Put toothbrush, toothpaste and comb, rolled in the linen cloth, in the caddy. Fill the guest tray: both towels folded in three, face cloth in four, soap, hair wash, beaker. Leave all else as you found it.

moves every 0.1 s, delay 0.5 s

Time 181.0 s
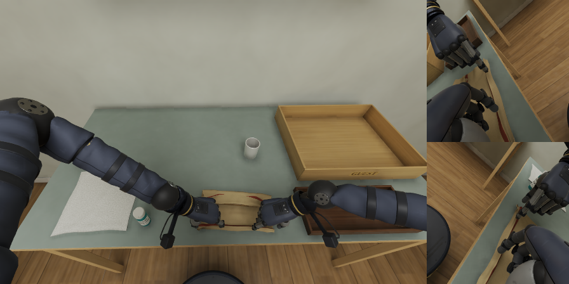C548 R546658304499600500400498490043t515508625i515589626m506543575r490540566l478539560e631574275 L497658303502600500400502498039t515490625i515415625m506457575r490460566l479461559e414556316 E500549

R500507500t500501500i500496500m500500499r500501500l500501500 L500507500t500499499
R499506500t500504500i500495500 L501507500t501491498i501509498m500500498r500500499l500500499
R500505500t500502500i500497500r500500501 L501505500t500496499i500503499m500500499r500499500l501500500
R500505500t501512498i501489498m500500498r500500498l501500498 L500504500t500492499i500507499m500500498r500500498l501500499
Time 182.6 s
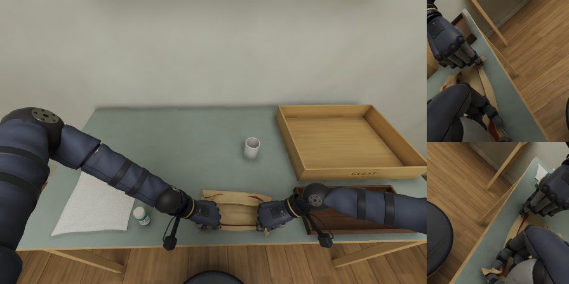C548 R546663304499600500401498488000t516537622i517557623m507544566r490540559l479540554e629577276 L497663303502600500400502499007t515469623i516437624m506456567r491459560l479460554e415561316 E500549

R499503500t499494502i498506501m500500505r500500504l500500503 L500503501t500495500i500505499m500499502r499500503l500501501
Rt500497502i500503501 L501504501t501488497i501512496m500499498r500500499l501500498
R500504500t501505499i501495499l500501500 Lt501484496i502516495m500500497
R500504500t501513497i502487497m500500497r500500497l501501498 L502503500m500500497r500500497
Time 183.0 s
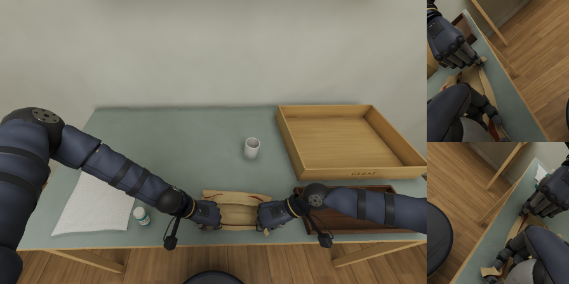C548 R545663304498600500401498488005t516533623i516561624m507543569r490540561l479539556e629577277 L498663304502600500400502499009t515470623i516435625m506457571r491459562l479460557e415561317 E500549

R499505500t501516495i502484495 Lm500500497r500500497l501500498
R498504499t501514496i502489496m500500497l501500497 L501501501t501493498i501506498m500500497l500500498
R498503499t500509497i501493497m500500497r500500497 L501501501i501507498m500500497r500500497l500500498
R498503499m500500497l500500498 Lt501492498i501508498m500500497r500499497l500500498
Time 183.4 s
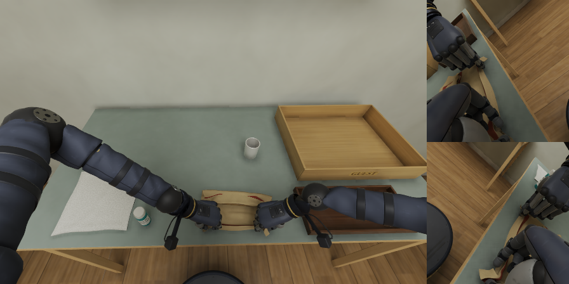C548 R545663304499600500401499488008t516531624i515564625m507543574r490540565l479539559e629577277 L498664304502600500400502499000t516460621i517445622m507457571r490460563l479460557e416562317 E500549

R498503499t501509497m500500497r500500497l500500498 L501501501m500500497l500499498
R498503499t501509497i501492497m500500497r499500497l500500498 L501501501t501491497i502509497m500500497r500499498l500499498
Rm500500497l500501498 L501502501t501490497m500499498
Rt501510497m500500497r500501498l500501498 L501502500i502510497m500499498r499499498l500499499
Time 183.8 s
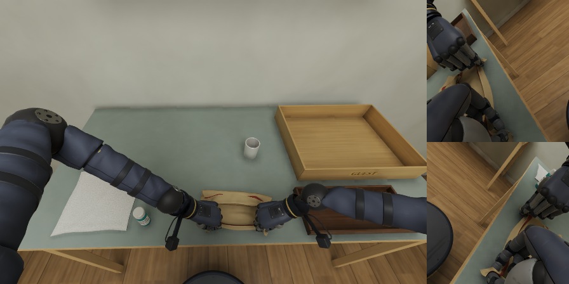C548 R544663304499600500401499488000t516539622i517554623m507543570r491540562l479539556e629577277 L499664303502600500400502499000t516459621i517445622m507457568r490460560l479460555e416562317 E500549

R499503500m500500497l500501498 Lm500499499l500499499
Ri502491497m500501498 L500502500t501489496r500499499
Rr499501499l500501499 Lt501488496i501511496r500499499
hold
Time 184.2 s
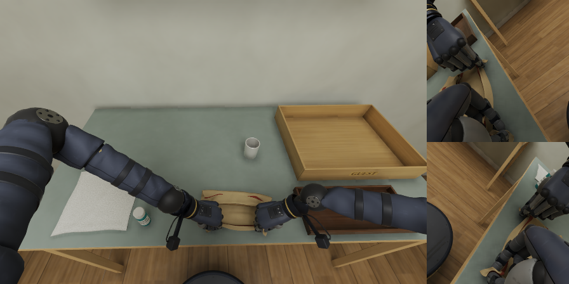C548 R544663304499600500401499488000t516540622i517554623m507544566r490540558l479540553e628577277 L499664304502600500400502499000t516460622i517446623m507456564r490459557l478459552e417562317 E500549

Rr499501499
Rt501511496i501490496r500502499 Lt501487495i502511495
hold
hold
R500502500 L499500501
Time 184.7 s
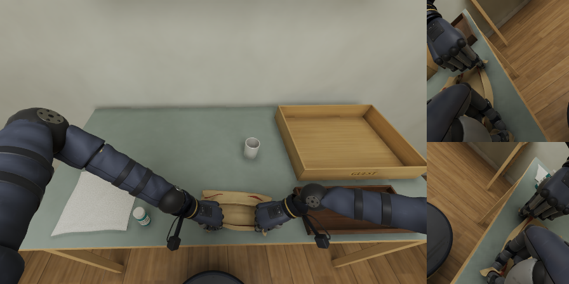C548 R543663304499600500401499488000t516540622i517554623m507544563r490542556l478542551e628578277 L500663303502600500400502499000t515460623i517446624m507455563r490457556l478458551e417562317 E500549

R500499500 L499498501
R501495501 L499494501
R501491502 L499490501
R500488502 L499488501
R500486503 L499487502
R501485505e502491502 L499486504
R501485507 L499486506
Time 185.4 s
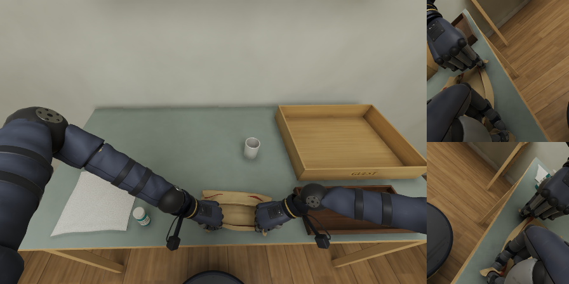C548 R544662304499600499401499488000t516540622i517554623m507544563r490543556l478542551e629577277 L499662303502600500400502499000t516460623i517446624m507455563r490457556l478458551e416561317 E500549

R501487509 L499487507
R500488510 L499488509
R500489511 L499488510
R500489511 L499489511
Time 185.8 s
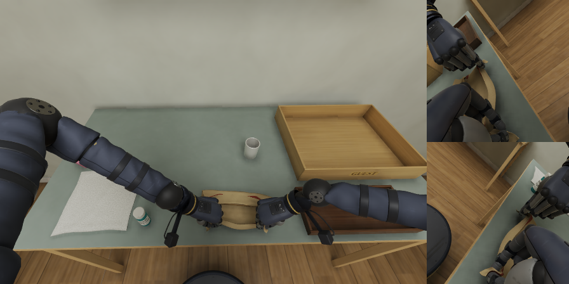C548 R544656305498600500401498488000t516540622i517554623m507544563r490543556l478542551e630574277 L499657305502600500400502499000t516460623i517446624m507455563r490457556l478458551e416555317 E500549

R500490511 L500490511
R500491512 L500492511
R500492512 L499493511
R500492513 L499493512
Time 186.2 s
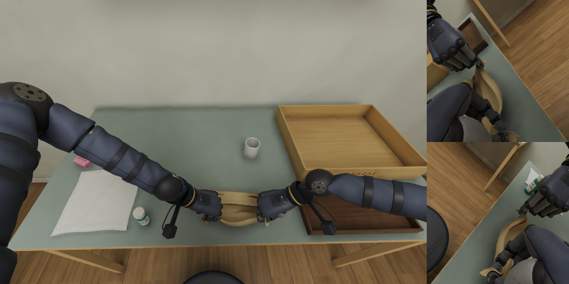C548 R544651309498600499401498488000t516540622i517554623m507544563r490543556l478542551e630572278 L498651308502600500400502499000t516460623i517446624m507455563r490457556l478458551e417547318 E500549

R500493514 L499493514
R499494515 L499494515
R500497511 L499496510
R500499504 L500499504
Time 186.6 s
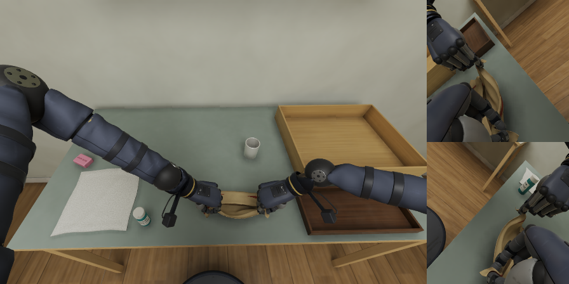C548 R544647315498600499401498488000t516540622i517554623m507544563r490543556l478542551e629571280 L498647313502600500400502499000t516460623i517446624m507455563r490457556l478458551e420541318 E500549

hold
hold
hold
R504500504 L496499504
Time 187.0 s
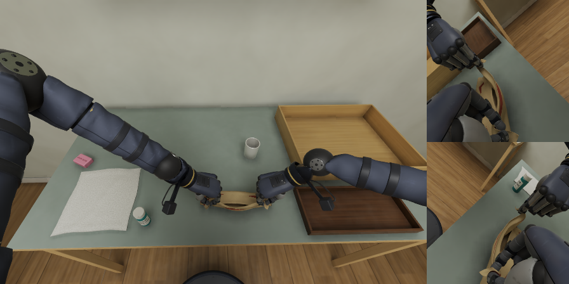C548 R544645320498600499401498488000t516540622i517554623m507544563r490543556l478542551e628571282 L498645318502600500400502499000t516460623i517446624m507455563r490457556l478458551e423535318 E500549

R507500507 L492499509
R507499509 L493499512
R505499509 L495501511e496499499
R503500510 L497502511
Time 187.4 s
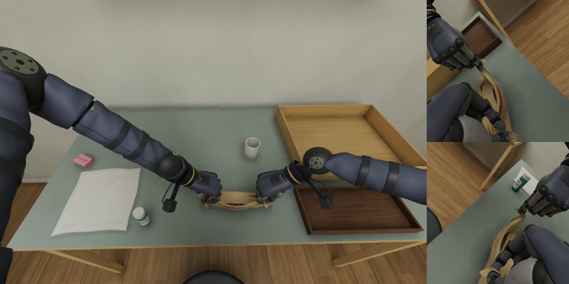C548 R544644320499600499401498488000t516540622i517554623m507544563r490543556l478542551e628571282 L498645319502600500400502499000t516460623i517446624m507455563r490457556l478458551e423535318 E500549

R501502511 L498503512
R501503512 L498503513
R501505511e495500508 L498504513
R501506511 L499505512
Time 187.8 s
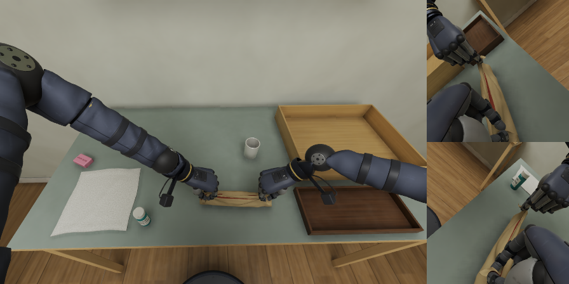C548 R546644324498600499401498488000t516540622i517554623m507544563r490543556l478542551e628571282 L495644323502600500400502499000t516460623i517446624m507455563r490457556l478458551e423534318 E500549

R500506511 L499506511
R501506510 L499506510
R501506510 L499507510
R501507510 L499508509
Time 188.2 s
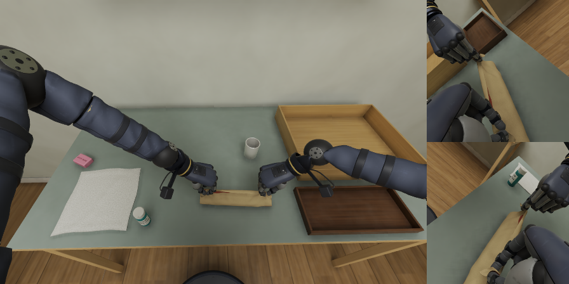C548 R547646329498600499401498488000t516540622i517555623m507544563r490543556l478542551e626572285 L494646328502600500400502499000t516459623i517446624m507455563r490457556l478458551e423535318 E500549

R500509509 L499509509
R500510508 L500510509
R500511507 L500510508
R500511507 L500510507
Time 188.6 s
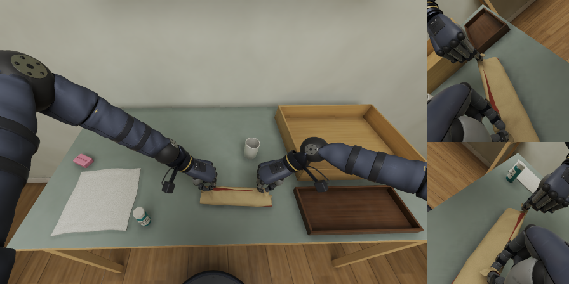C548 R547648333498600499401498488000t516540622i517555624m507544563r490543556l478542551e623574288 L494649333502600500400502499000t516459623i517446624m507455563r490457556l478458551e425538319 E500549

R500510506 L500510506
R501509505 L500509505
R501508503 L500508503
R500506502 L500506502
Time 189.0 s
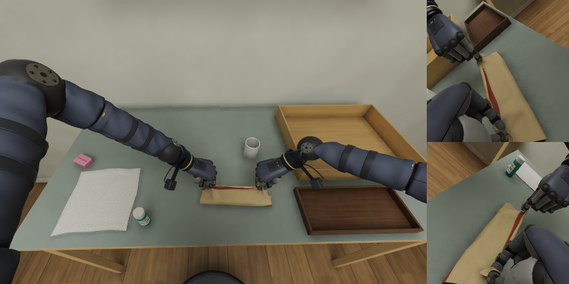C548 R546652337498600499401498488000t516541622i517555624m507544563r490543556l478542551e621576290 L494653337502600500400502499000t515459623i517446624m507455563r490457556l478458551e426542320 E500549

R500504502 L499504501
hold
hold
L500500500
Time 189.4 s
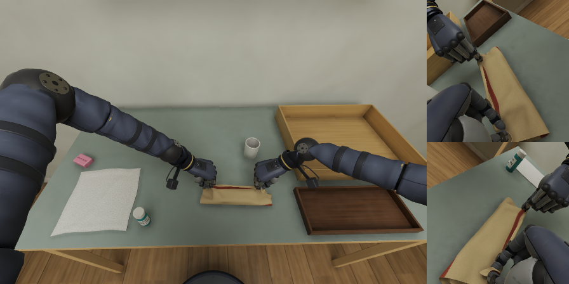C548 R546656339498600499401498488000t516541622i517555624m507544563r490543556l478542551e619578291 L494657339502600500400502499000t515459623i517446624m507455563r490457556l478458551e427546321 E500549

hold
hold
R501501501499500500500 L500500500499500500500
R501501502497500500500 L500500502497500500500
R500501503494500500500 L499501504495500500500e503505501
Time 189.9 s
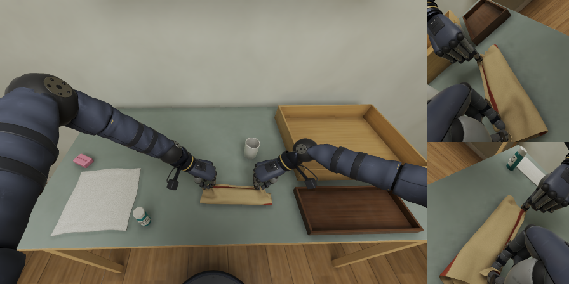C548 R546658340498600499401498488000t516541622i517555624m507544563r490543556l478542551e618579292 L494658339502600500400502499000t515459623i517446624m507455563r490457556l478458551e427547321 E500549

R500502505493500500500 L499502504493500500500e502508501
R500503506491500499500 L498502505490500500500e503509501
R500503505489499499500e490502508 L498502506489500500500e505512501
R501503504488500500500e484505515 L499504504488500500500e505516502
R501503504488500500500 L500503504488500499500e504518500
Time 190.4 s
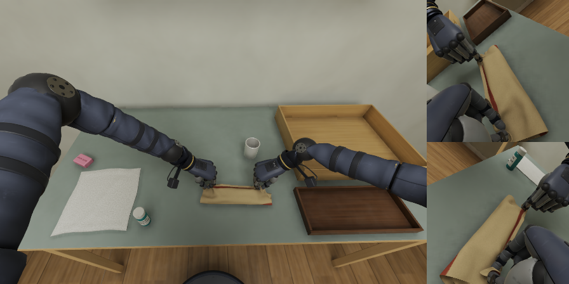C548 R546658340498600495401498488000t516541622i517555624m507544563r490543556l478542551e617580293 L494658340502600496400502499000t515459623i517446624m507455563r490457556l478458551e428547321 E500549

R501504503489500499500 L500504503489500499500e504521500
R500505502489500499500 L499505502489500500500e506522500
R500505502488500499500 L499505502488500500500e506523498
R500505503488500499500 L499505502489500500500e505523497
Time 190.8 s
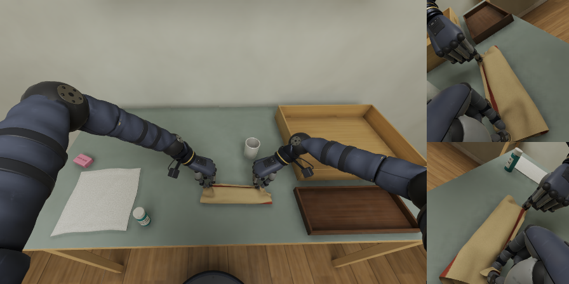C548 R546659342499598480401496488000t516541622i517555624m507544563r490543556l478542551e611581299 L494659341502598480400502499000t515459623i517446624m507455563r490457556l478458551e430552321 E500549

R500505502490500500500 L499505502490500500500e505522496
R500504501492500500500 L499504502492500500500e507519497
R501503501494500499500 L500503501494500500500e506515497
R501502500496500499500 L500502500496500500500
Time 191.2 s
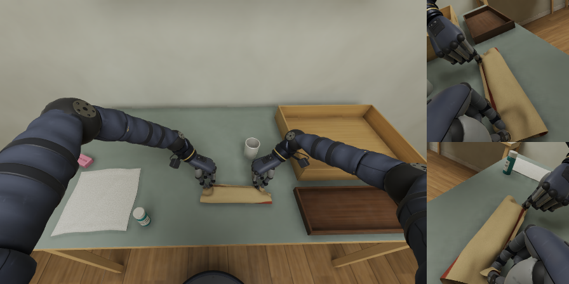C548 R547661343500593463401495489000t516541622i517555624m507544563r490543556l478542551e602584304 L494661342503593464400503498000t515459623i517446624m507455563r490457556l478458551e433562321 E500549

L500501499
L500500499499500500500
hold
hold
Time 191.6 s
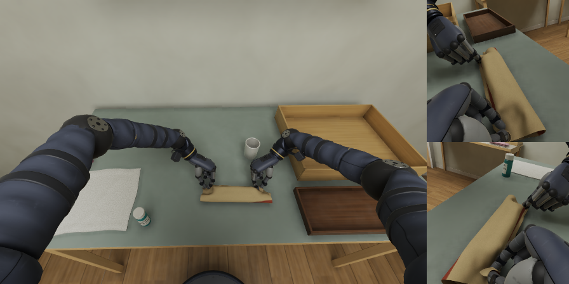C548 R546663343500587451401494490000t516541622i517555624m507544563r490543556l478542551e594587307 L494663342504588452400503498000t515459623i517445624m507455563r490457556l478458551e435570320 E500549

hold
Rt501507498i501491497r500500501 Lt501491497i501510497m500500501r500500501
Rt500496501i500502500m500500502r500499502l501499503 Lt500503500i499498500m500502503r500502503l501502502
Rt500483502i499515501m499499508r500499505l501498507 Lt500517501i498485501m500501507r500502506l500501504
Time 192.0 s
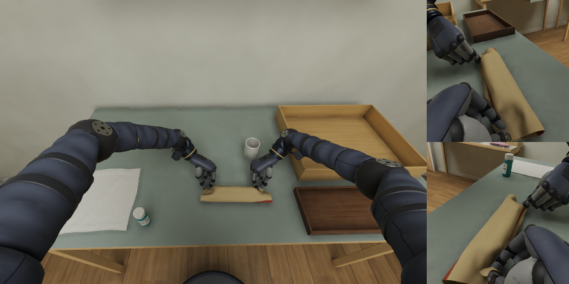C548 R546663343500586450401495490000t516541622i517555624m507544563r490543556l478542551e593587308 L494663342504587450400503498000t515459623i517445624m507455563r490457556l478458551e436572320 E500549

Rt500478502i499519501m499499510r500498505l500499505 Lt500522502i498481501r500502509l500502505
Rl500499503 Lt500519501i499483501
Rm500499503r500500502l500500502 Lt500509501m499500502l500500502
Rt499495500m500500502r500500502 Lt500503500i500498500m499500504l501500502
Rr500500502l500500502
Rr500500502 Ll501500502
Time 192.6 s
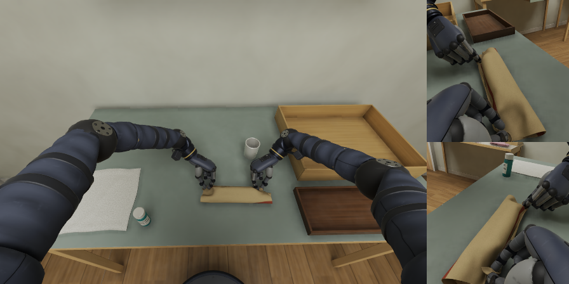C548 R547663343501586450401495490007t516532623i516563624m506543568r490542560l479540556e593587308 L493663342504587450400503498005t515467623i516437625m507457568r490459560l478460554e436572320 E500549

Rr500500502 Lm500500501
Rt499498501l501500501
Rr500499501 Ll500500501
Rt498498501r500499501
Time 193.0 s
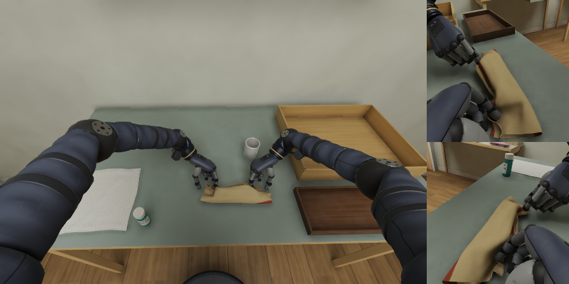C548 R547663343501587450401495490024t516519624i515574625m506543574r490541563l478540558e593587308 L494663342504587450400503498025t515481624i515425625m506457572r490460566l478461557e436572320 E500549

Le496504499
Rt498499500 Le490511496
Le488514494
Le490514494
Le491515494
Le491516493
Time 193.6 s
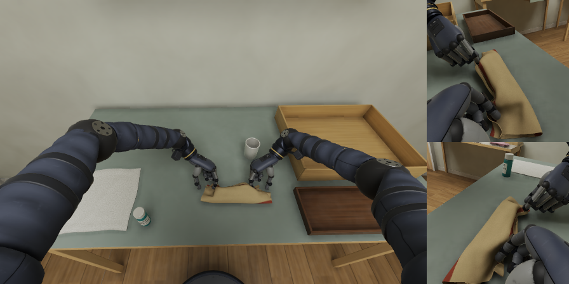C548 R547662343501587450401495490025t516519625i515575625m506543574r490540566l479539560e594587308 L494663342504587451400503498025t515481624i515425625m506457574r490460566l479461559e435572319 E500549

Le492517492
Le494517492
Rt498499499 Le495517491
Le497518491
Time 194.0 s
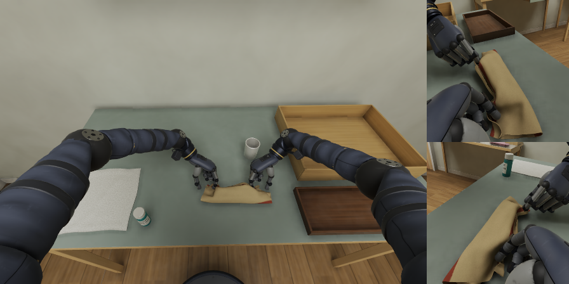C548 R547663343501587450401495490026t515519625i515575625m506543574r490540566l479539560e594587308 L494663342504587450400503498025t515481624i515425625m506457574r490460566l479461559e431578317 E500549

Le498518490
Rt498500500 Le500518490
Le501518490
Le503518490
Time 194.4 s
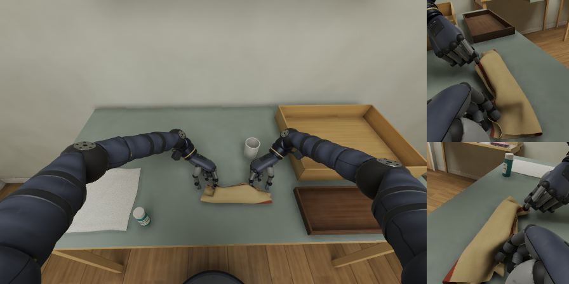C548 R547662343501587450401495490025t515519625i515575625m506543574r490540566l479539560e594587308 L494663342504587450400503498025t515481624i515425625m506457574r490460566l479461559e428585313 E500549

Le505518489
Le506517489
Le508516490
Le510516490
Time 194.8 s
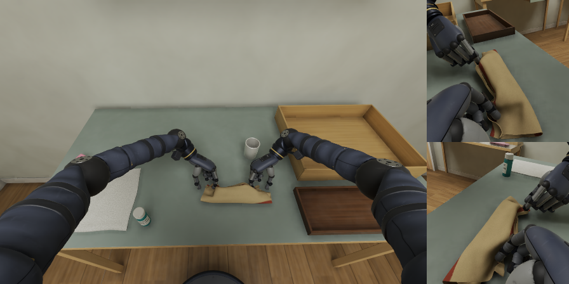C548 R547663343501587450401495490026t515519624i515575625m506543574r490540566l479539560e594587308 L493663342504587450400503498025t515481624i515425625m506457574r490460566l479461559e428593309 E500549

Rt498501501 Le511516490
Le513515490
Le514513490
Le516512491
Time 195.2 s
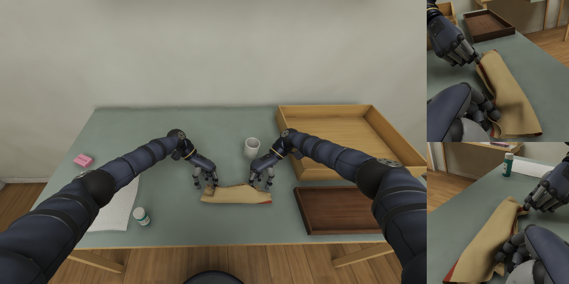C548 R547663343501587450401495490026t515519624i515575625m506543574r490540566l479539560e594587308 L494663342504587450400503498025t515481624i515425625m506457574r490460566l479461559e430601304 E500549

L500500501e516511491
R500501501 L500500502e512506495
R500500503t498501499 L500499503
R500498506 L500497505
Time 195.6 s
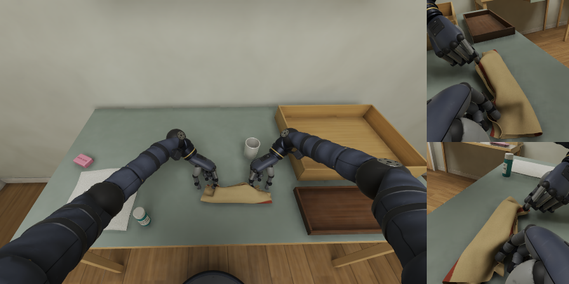C548 R547662343501587450401495490025t515519625i515575625m506543574r490540566l479539560e594587308 L494663342504587450400503498025t515481624i515425625m506457574r490460566l479461559e436607300 E500549

R500497508t498500499 L499496506
R501495507t501499500 L498495507
R502493506 L497493508
R502492506503503499500 L497492507502498501500
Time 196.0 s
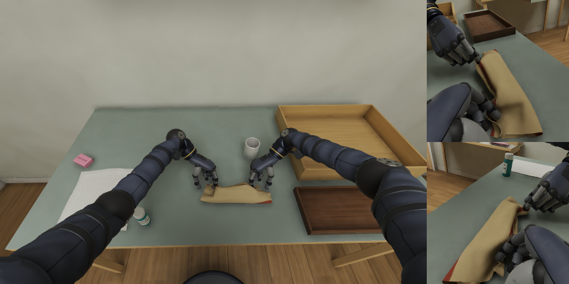C548 R547662343501587450401495490024t515520625i515575625m506543574r490540566l479539560e593587308 L493662342504587450400503498025t515481624i515425625m506457574r490460566l479461559e440610298 E500549

R502491504506507497500t501500500 L496492505505496502500
R502489502508510496500 L495490503507495502500
R502488500510512496500 L495488501508495502500
R502487500511512496500 L493488501508495503500
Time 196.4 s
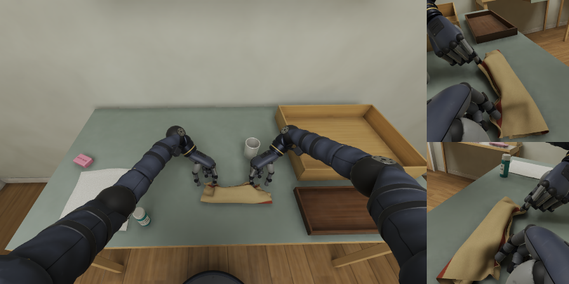C548 R547660346500587450401495490025t514520624i515575625m506543574r490540566l479539560e591586309 L493660345504587450400503498025t515481624i515425625m506457574r490460566l479461559e441607300 E500549

R502487500511512495500 L492488501507494503500
R502488500510512495500 L492487501507494503500
R502488500510512496500e523483486 L491487500508494503500e481502491
R502488499509513496500 L490488499507494503500e481502490
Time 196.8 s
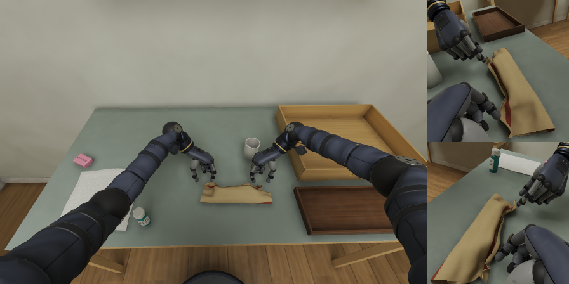C548 R548656348499592460400500503025t515519624i515575625m506543574r490540566l479539560e603582305 L491656347504591459400501492025t515481624i515425625m506457574r490460566l479461559e435610297 E500549

R502489498508514496500 L490488498507493503500
R502490498507514497500 L488489498506492502500
R502490498505515499500 L487489499505490501500
R502491497503516499500 L485490498505489501500
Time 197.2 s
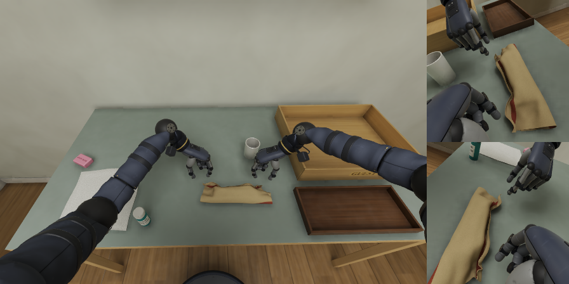C548 R549651349500597475403505522025t515519624i515575625m506543574r490540566l479539560e614575298 L487651348502595470402497483025t515481624i515425625m506457574r490460566l479461559e428612292 E500549

R502491495503516499500 L484490498505489502500
R503491494504516499500 L483491497505490502500
R504492493503517499500 L482491497505490501500
R503493493503517498500 L480491496505489501500
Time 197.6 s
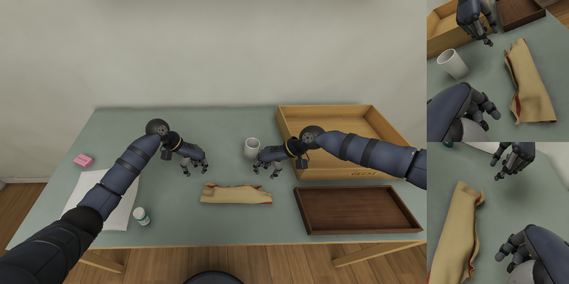C548 R550646348500599485410506543025t515519624i515575625m506543574r490540566l479539560e622569292 L482646348502598479405496470025t515481624i515425625m506457574r490460566l479461559e420614287 E500549

R502493493503516498500 L478492496505489502500
R503493493503516499500 L477492495505489502500
R503493492504516499500e506500489 L477492494505490502500
R503495491503515499500e505500491 L479493494505491501500
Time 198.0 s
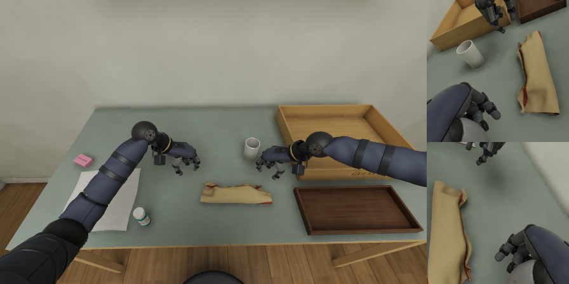C548 R551643346498600491423505564025t515519624i515575625m506543574r490540566l479539560e627566287 L475642347502599487411496455025t515481624i515425625m506457574r490460566l479461559e413615280 E500549

R502495493503513499500 L481494495504492501500
R502497495502510499500 L485496496503494501500
R501498496501506499500 L490497497502496501500
R500499498501503500500 L495498499
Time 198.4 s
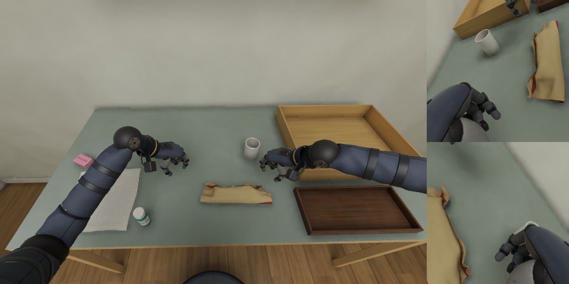C548 R553640343499600496441502580025t515519624i515575625m506543574r490540566l479539560e630565282 L465638345501600495419498441025t515481624i515425625m506457574r490460566l479461559e405615271 E500549

L498499500500499500500
hold
hold
R500501500500498500500 L503501500500501500500
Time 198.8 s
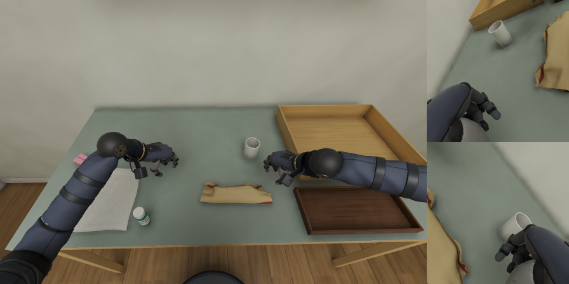C548 R553638340500600499453500588025t515519624i515575625m506543574r490540566l479539560e631566279 L459636343500600501426501433025t515481624i515425625m506457574r490460566l479461559e401615266 E500549

R499501500500495500500t500504500i500498500m500500499l500500499 L506501500500503500500
R499501501500492500500t500501500i500499500m500501500 L509502501500505500500t500495500i500505500r500500499l500500499
R498502502500490500500t500505499i500497500m500500499 L513502501500507500500t500498500i500502500r500500501l500501500
R497504501500487500500t500499500i500499500m500500501 L516503501500508500500t500495499i500505499r500499500
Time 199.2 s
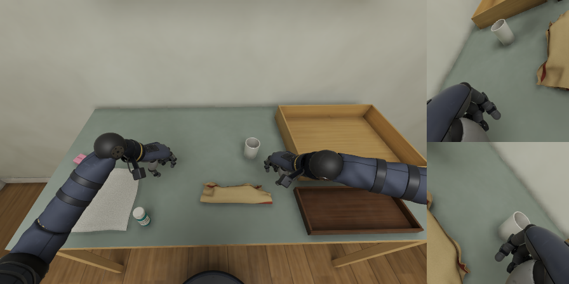C548 R553638340499600500454500589025t515519624i515575625m506543574r490540566l479539560e631566279 L458636343500600501426501433025t515481624i515425625m506457574r490460566l479461559e401615265 E500549

R497505501500484500500t500504500i500497500m500500499 L518503501500509500500t499500500i500501500r500500501
R497505502500483500500t500498500i499500500m500500501 L519505501500510500500t500501500i500499500
R497505502500483500500t500503500i500497500m500500499 L519505501500510499500i500499501
R496506501500483501500t500499500i500500501m500500501 L518508500500510499500t500496500i500504500m500500499r500500499l501499499
